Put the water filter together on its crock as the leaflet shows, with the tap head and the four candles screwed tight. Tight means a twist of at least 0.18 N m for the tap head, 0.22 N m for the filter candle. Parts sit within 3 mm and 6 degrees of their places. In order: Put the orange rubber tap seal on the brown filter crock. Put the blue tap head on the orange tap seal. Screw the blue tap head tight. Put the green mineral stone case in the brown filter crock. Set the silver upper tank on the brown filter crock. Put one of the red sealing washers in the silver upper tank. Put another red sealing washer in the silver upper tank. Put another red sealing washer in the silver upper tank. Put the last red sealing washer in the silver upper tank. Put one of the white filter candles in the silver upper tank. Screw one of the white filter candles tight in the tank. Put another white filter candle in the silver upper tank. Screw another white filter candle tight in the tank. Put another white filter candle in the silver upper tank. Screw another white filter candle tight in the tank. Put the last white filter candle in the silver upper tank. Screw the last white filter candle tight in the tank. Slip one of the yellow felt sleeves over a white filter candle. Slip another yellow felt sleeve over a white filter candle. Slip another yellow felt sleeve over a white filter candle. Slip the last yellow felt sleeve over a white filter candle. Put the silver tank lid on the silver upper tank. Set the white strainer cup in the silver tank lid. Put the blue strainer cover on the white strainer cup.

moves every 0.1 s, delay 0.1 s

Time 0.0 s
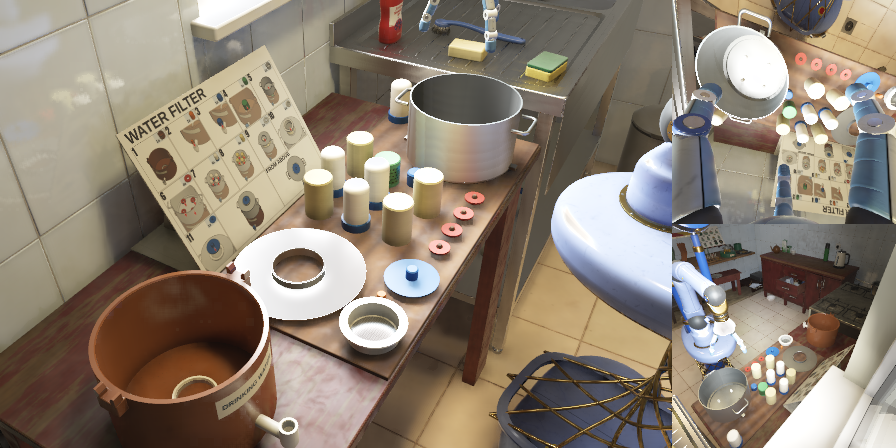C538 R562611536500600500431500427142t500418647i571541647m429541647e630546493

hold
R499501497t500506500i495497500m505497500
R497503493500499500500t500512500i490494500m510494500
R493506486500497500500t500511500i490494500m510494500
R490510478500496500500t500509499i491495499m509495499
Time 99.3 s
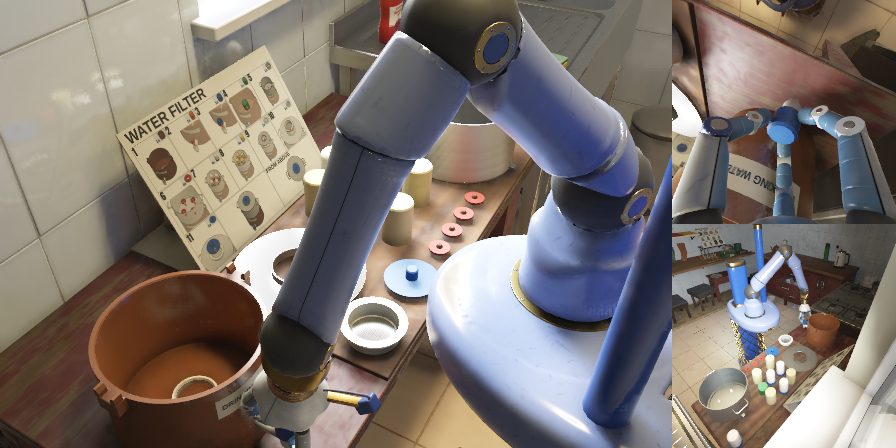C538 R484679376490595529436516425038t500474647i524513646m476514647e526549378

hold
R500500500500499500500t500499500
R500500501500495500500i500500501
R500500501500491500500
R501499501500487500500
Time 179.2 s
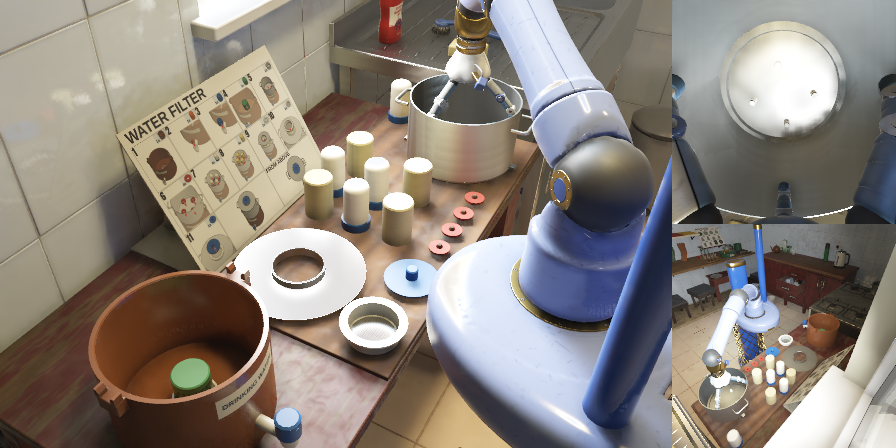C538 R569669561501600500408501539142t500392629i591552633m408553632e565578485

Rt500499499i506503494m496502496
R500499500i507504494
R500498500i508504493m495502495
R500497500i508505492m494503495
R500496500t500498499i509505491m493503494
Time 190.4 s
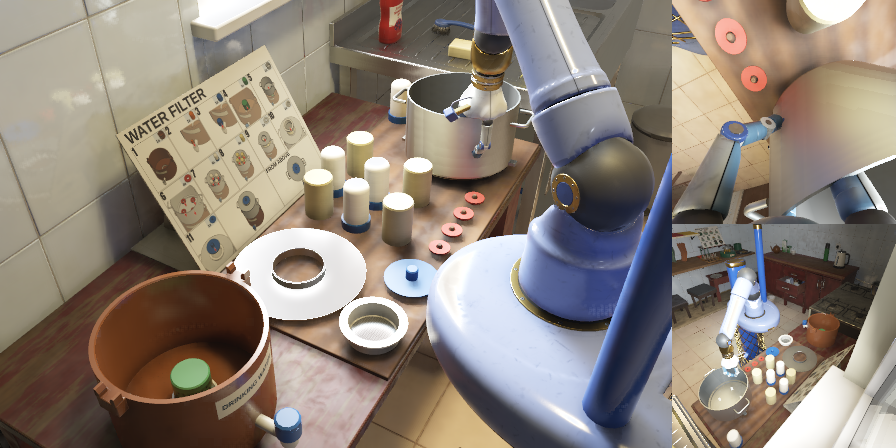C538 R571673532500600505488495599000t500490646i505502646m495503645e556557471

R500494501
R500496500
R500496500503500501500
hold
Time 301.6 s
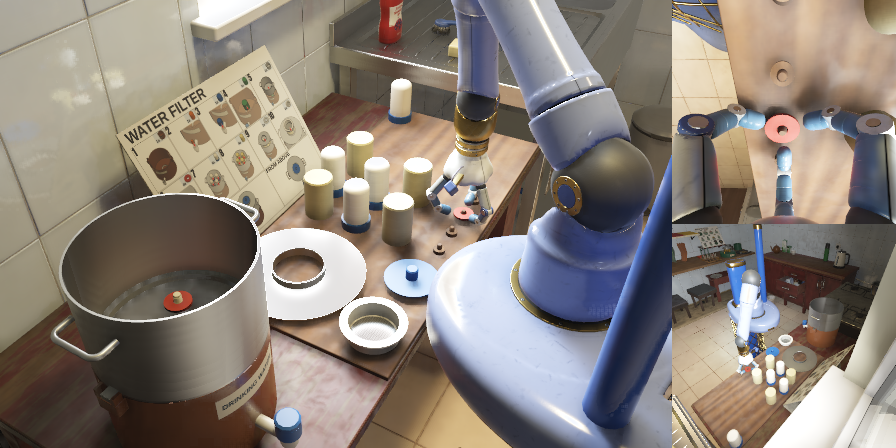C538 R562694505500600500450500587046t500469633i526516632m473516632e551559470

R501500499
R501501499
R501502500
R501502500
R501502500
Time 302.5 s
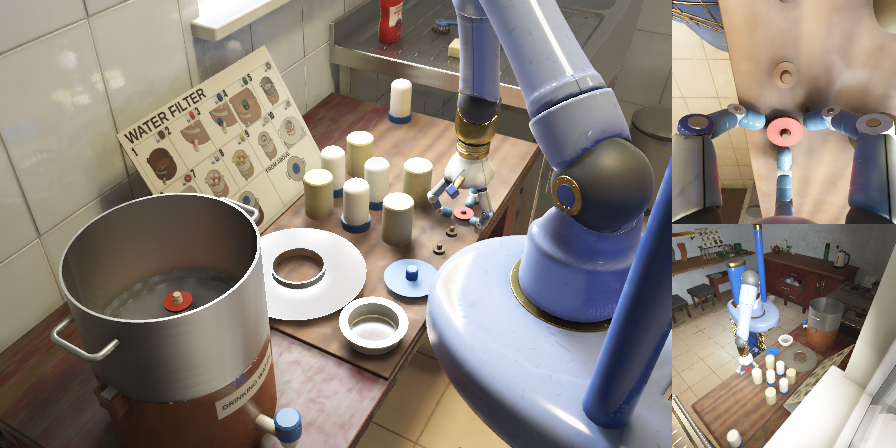C538 R563695505501600500450500587045t500469633i526516632m474515632e552560471

R501501501
hold
Rm498501501
Rt500501500i498498500m501499501
Rt500504500i496497500m503498501
Rm504498500
Rt500505500i496498500m504497500
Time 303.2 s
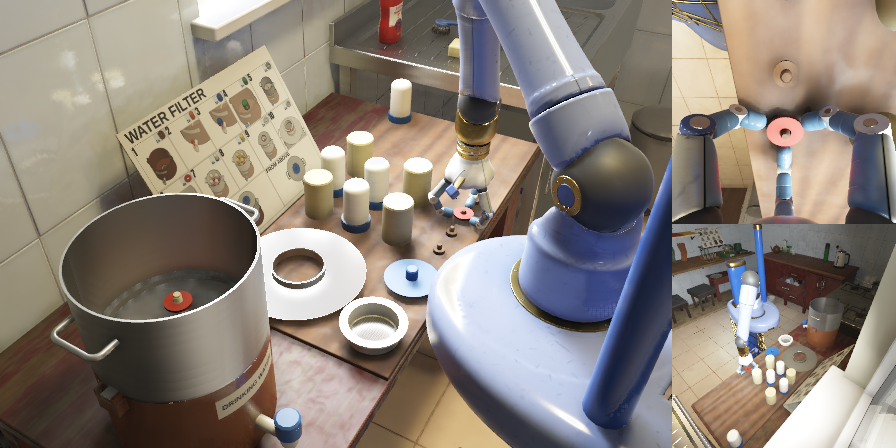C538 R563696505501600500450500587040t500471633i524514632m477514633e552560471

Rt500505500i498499500m502499500
Ri500501500m499500500
Rt500499500i498499499m502499499
Rt500501498i495497497m506497497
Ri494496497
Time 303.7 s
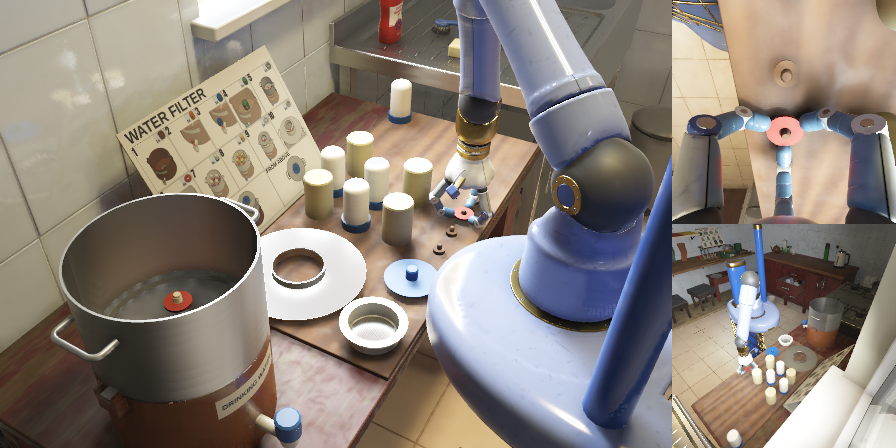C538 R563696505500600500450500587036t500474633i523513633m478513633e552560471

Rt500503499
Ri495498498
hold
hold
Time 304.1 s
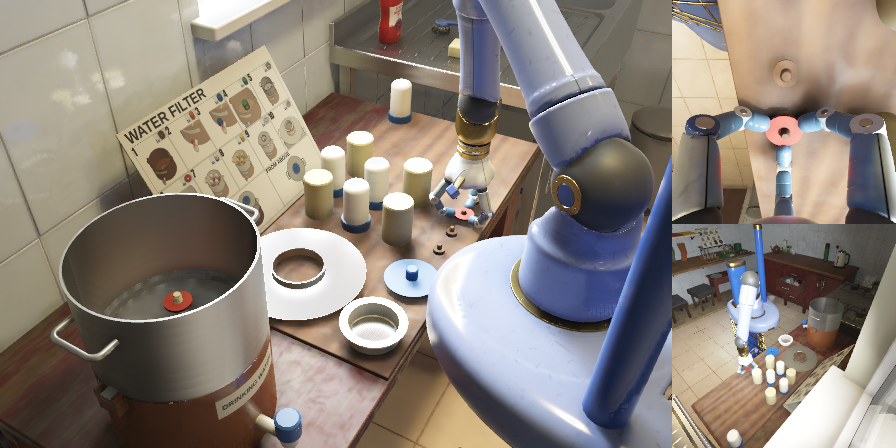C538 R563696505500600500450500587034t500475632i522513632m479512632e552560472

R500498500
R500497500
R500496499
R500494500
R500493500
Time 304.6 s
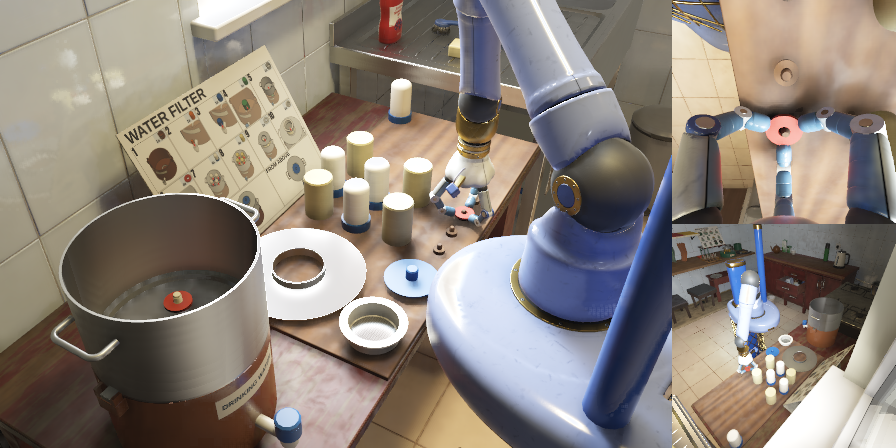C538 R563695505500600500450500587034t500475632i522513632m479512632e552559471

R500492500
R500492500
R500492500
R500493500
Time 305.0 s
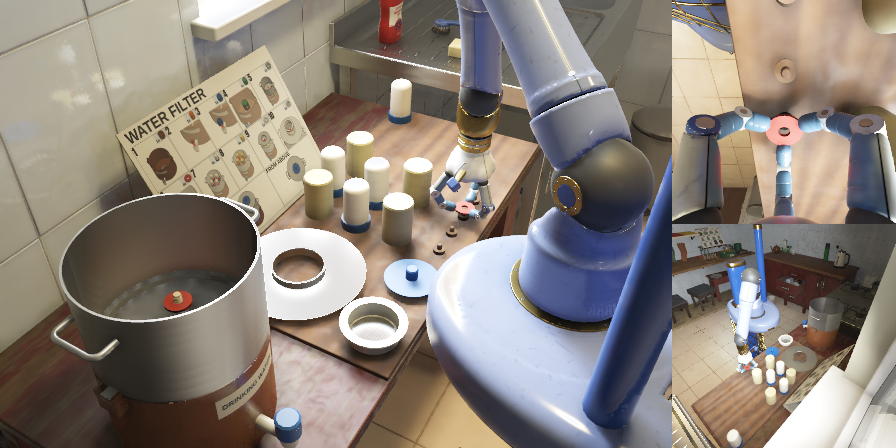C538 R563691505500600500450500587034t500475633i522513632m479512632e552557469

R501494499
R501496499
R500498500
hold
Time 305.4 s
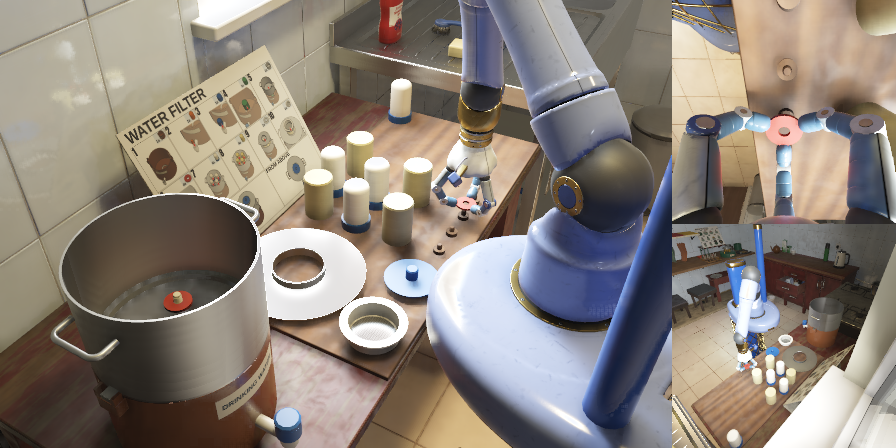C538 R563689505500600500450500587034t500475633i522513632m479512632e552555467

hold
hold
R499496500
R499491500
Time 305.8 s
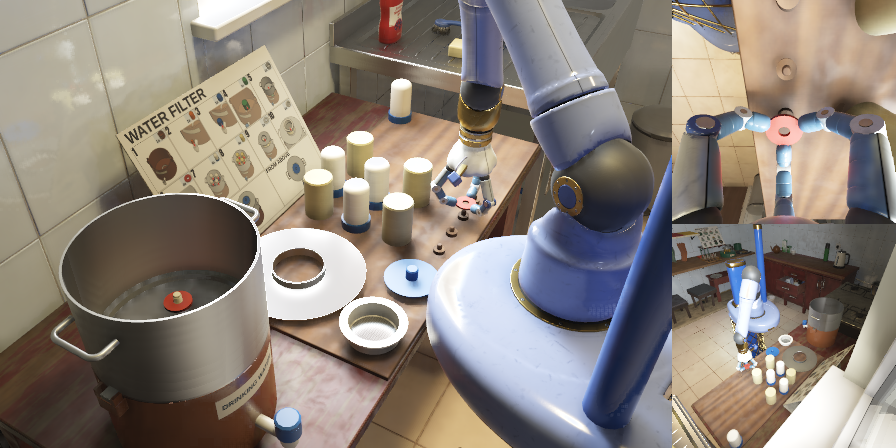C538 R563689505500600500450500587034t500475633i522513632m479512632e551555467

R499484499
R498478499
R496472499
R496468498
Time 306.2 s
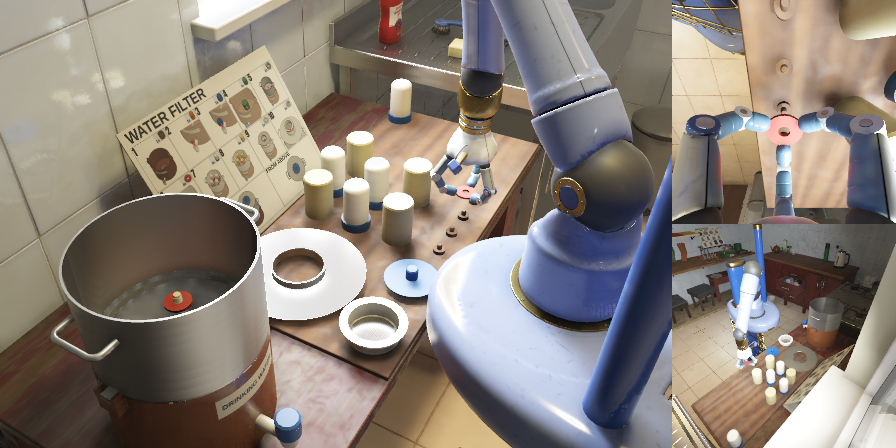C538 R562681505500600500450500587034t500475633i522513632m479512632e551551463

R496467498
R495467499
R493466497499502500500
R491466492499503500500
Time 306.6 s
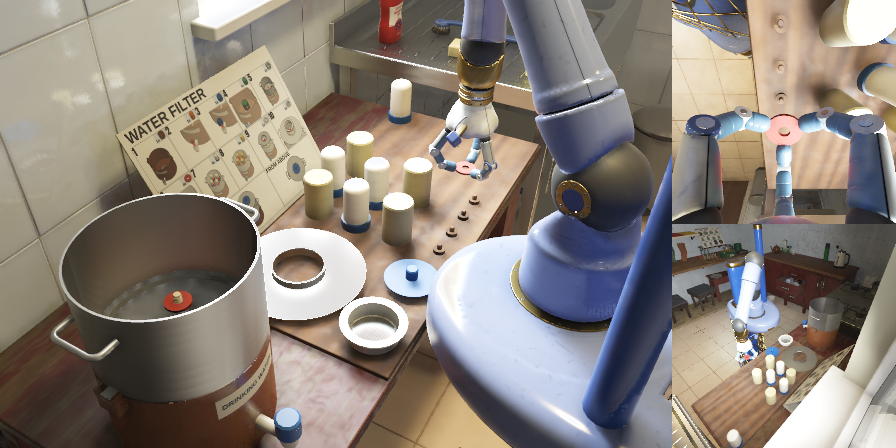C538 R560666504500600500451500587034t500475633i522513632m479512632e551543453

R487468488500504499500t500503498i496497499e496484471
R482471485499506499500
R476472481499508500500
R472473479499509500500
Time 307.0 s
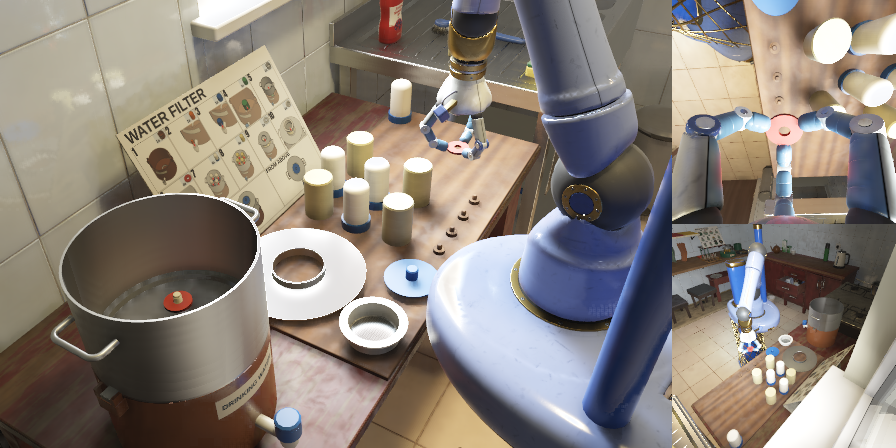C538 R553652498501600500458500591034t500475632i522512633m479512632e550536440

R470474478499510499500
R468475476499511499500
R468475475499511500500
R469475475499511500500
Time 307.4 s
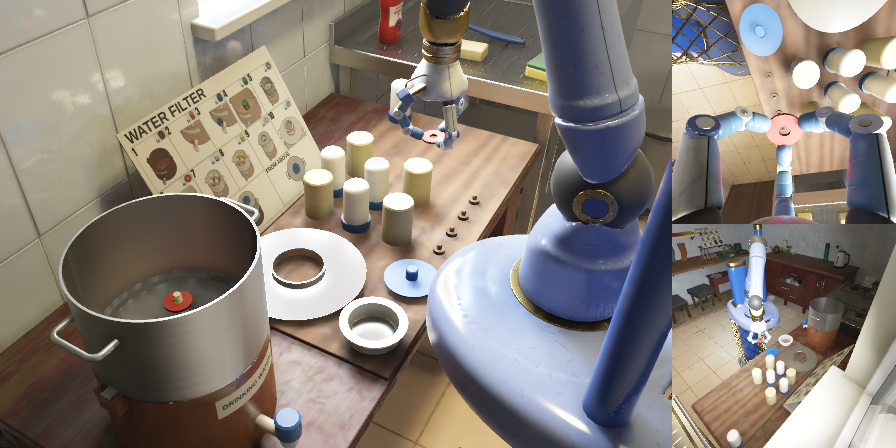C538 R540640488501600499472501596034t500475632i523512633m479512632e553530426

R468475476498511500500
R467476477498511500500
R468477478499511500500
R468477476499511500500t500502499i495497497m504498499
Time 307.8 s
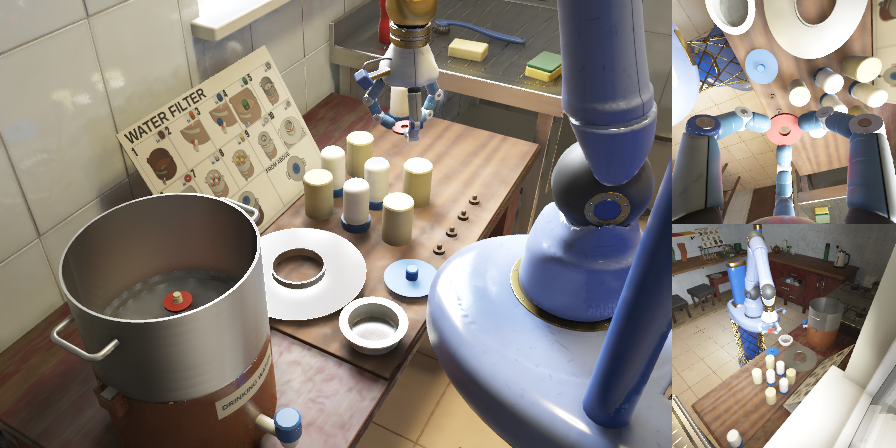C538 R526629477501600498489502599033t500475632i522512633m479512632e559527418

R468478475499511500500
R467478475499511500500
R466479475499511500500
R467482475499511500500
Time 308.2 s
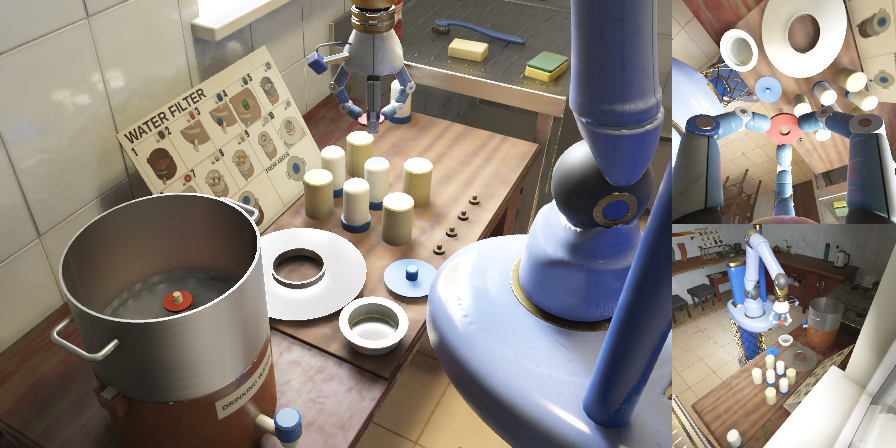C538 R512619466501600498506502600033t500475632i522512632m479512633e563525414

R468486472499510500500
R469489468499510500500
R470492465499510500500
R471494464499510500500
